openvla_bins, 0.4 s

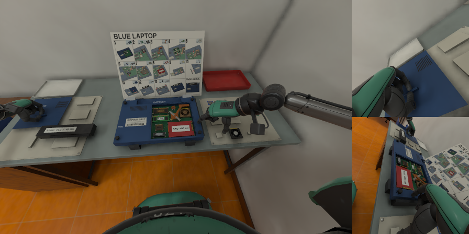R 142 36 492, -4 59 81, -91 -36 21, 62, tips 15 -5 124, 15 99 125, 6 43 75, -10 40 66, -21 39 60. L -623 -2 575, -1 50 87, 19 85 -49, 0, tips 17 -38 106, 19 -54 108, 7 -45 62, -11 -43 56, -22 -42 51. Base. Head -6 46. Camera 454, 1 -60 -80

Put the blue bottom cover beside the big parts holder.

128 128 128 128 128 128 154 128 128 128 128 128 128 128 128 128 128 128 128 128 128 128 128 128 128 128 128 128 15 126 138 130 126 116 131 128 128 129 128 129 129 128 129 129 128 128 128 128 128
